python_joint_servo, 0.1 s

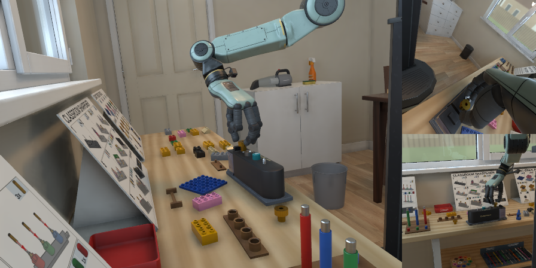R joints 33 24 57 28 -105 -129, 487 -168 123, 0 0 -100, -13 99 0, 38, tips 20 28 149, 31 84 150, 8 85 150, -13 48 80. Torso joints 810. Base. Camera 955 542 325, -42 -88 -21, -89 45 -9
arm.servo_j([0.577, 0.412, 0.988, 0.493, -1.824, -2.256])
arm.gripper.move(0.038)
arm.move_thumb(0.020, 0.028, 0.149)
arm.move_index(0.031, 0.084, 0.150)
arm.move_middle(0.008, 0.085, 0.150)
arm.move_ring(-0.013, 0.048, 0.080)
torso.move(0.810)
base.move(0.000, 0.000, 0.000)

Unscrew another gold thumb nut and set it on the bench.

arm.servo_j([0.629, 0.315, 1.139, 0.588, -1.727, -1.987])
arm.move_thumb(0.020, 0.028, 0.148)
arm.move_middle(0.008, 0.085, 0.149)
